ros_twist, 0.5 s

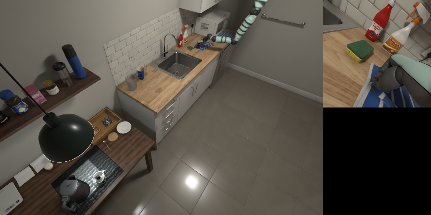R 532 126 178, 6 0 -100, 100 -4 6, 0, tips 14 37 126, 21 49 125, 5 49 127, -11 47 122, -28 48 109. Base. Camera -401 2166 1397, 40 -50 -77, -78 -62 -1

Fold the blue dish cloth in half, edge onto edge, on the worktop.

twist: {linear: {x: -0.008, y: 0.001, z: 0.025}, angular: {x: -0.01, y: 0.01, z: 0.02}}
gripper: {position: 0.000}
thumb: {thumb_x: 0.000, thumb_y: 0.000, thumb_z: 0.000}
index: {index_x: 0.000, index_y: 0.000, index_z: 0.000}
middle: {middle_x: 0.000, middle_y: 0.000, middle_z: 0.000}
ring: {ring_x: 0.000, ring_y: 0.000, ring_z: 0.000}
little: {little_x: 0.000, little_y: 0.000, little_z: 0.000}
cmd_vel: {linear: {x: 0.000, y: 0.000}, angular: {z: 0.000}}
